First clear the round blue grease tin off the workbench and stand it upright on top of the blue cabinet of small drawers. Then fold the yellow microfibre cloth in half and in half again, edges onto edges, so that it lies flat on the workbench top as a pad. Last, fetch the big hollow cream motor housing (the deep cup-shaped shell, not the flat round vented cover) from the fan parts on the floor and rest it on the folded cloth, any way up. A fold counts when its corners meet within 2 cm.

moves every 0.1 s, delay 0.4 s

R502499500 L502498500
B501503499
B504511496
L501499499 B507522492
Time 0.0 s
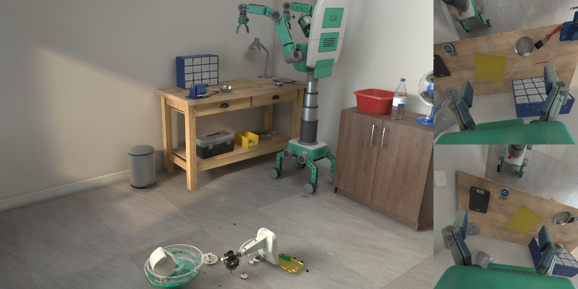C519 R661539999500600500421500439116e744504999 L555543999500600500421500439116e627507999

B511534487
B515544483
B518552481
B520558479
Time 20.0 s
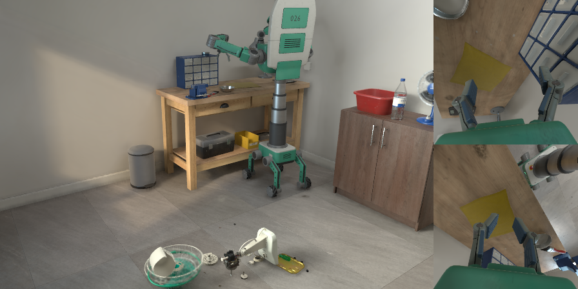C519 R602605999500600500476500403031e682517999 L514609999498596528411486543106e488556999

R502546501500483501500 L540542487491525503500e508513531
R502541500500484500500 L532541490491523502500e507517530
R502534500500486500500 L521537493492521502500e507518527
R501525500500489501500 L510529496494517502500
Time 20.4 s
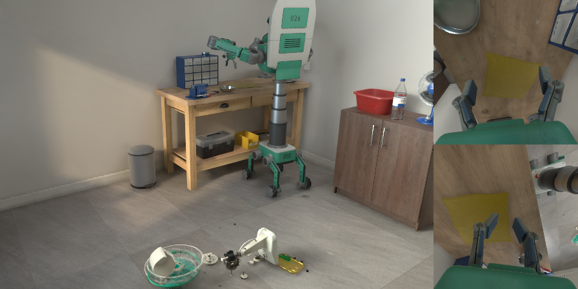C519 R602627999500600500502500400031e676526999 L532625999502599516434489575106e490559999

R501519499501492501500 L505522497496512501500
R501510499501495500500 L502511499498507500500
L501503499
L501499499
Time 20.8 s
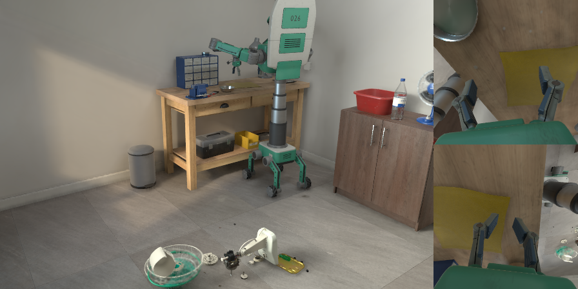C519 R603644999500600499524499403031e670536999 L544643999501600503462498593106e493564999

hold
hold
hold
R502498500 L502498500
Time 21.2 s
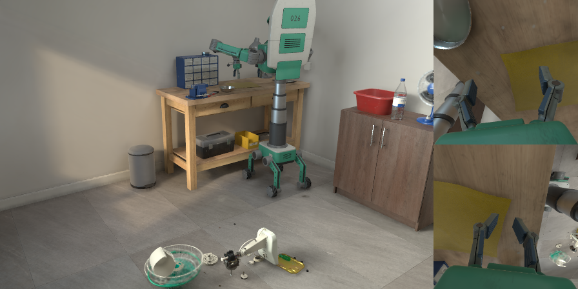C519 R602648999500600500530500405031e667539999 L544648999501600500471501596106e494567999

R503497500 L503498501
hold
R502498499
hold
L501499499
R501502499 L501502499500500501460
R501511499 L501510499500500501460
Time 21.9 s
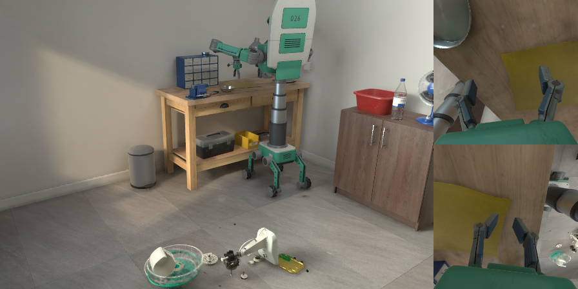C519 R603647999500600500530500404031e668538999 L544647999501600500470500596106e494567999

R501519499 L501519499500500500460
R501523500e491517507 L501523499
R501524499500500501500e491518507 L501523499501500500460e500516505
R502524499e490517505 L501523499501500501463e500516505
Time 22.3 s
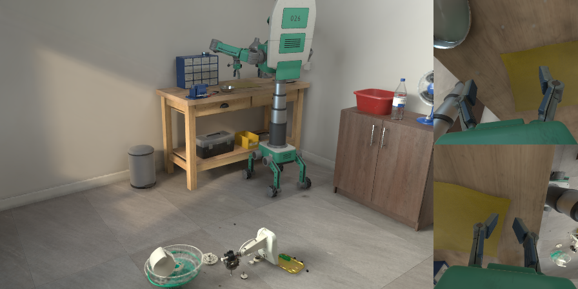C519 R603648999500600500530500404031e667538999 L544649999500600500470500596106e494567999

R502523499e488516503 L501523499e501515506
R501522499 L501522499
R501521499 L501521499
R501516499 L501516499
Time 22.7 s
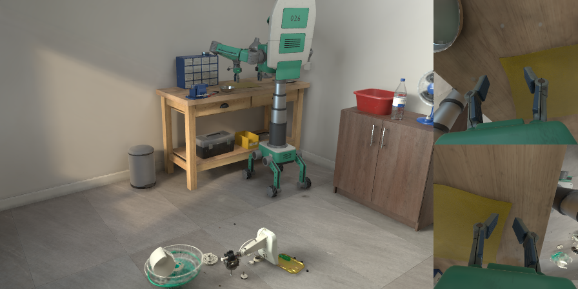C519 R603659999500600500530500404031e663544999 L544659999500600500470500596066e494571999

R502512499 L502511499500500500500
R502509500 L502508499
R501507499 L501507499
hold
